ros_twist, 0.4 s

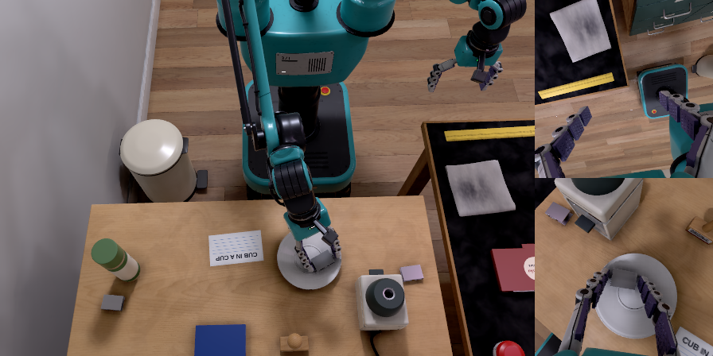R 756 0 36, 35 27 -90, 42 -90 -11, 56. L 358 356 119, 0 0 -100, 0 -100 0, 116. Camera 1032 -101 1040, -43 -2 -90, 2 100 -3

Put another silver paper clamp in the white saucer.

right_twist: {linear: {x: 0.017, y: -0.069, z: 0.083}, angular: {x: -0.08, y: -0.09, z: -0.34}}
right_gripper: {position: 0.056}
left_twist: {linear: {x: 0.000, y: 0.000, z: 0.000}, angular: {x: 0.00, y: 0.00, z: 0.00}}
left_gripper: {position: 0.116}
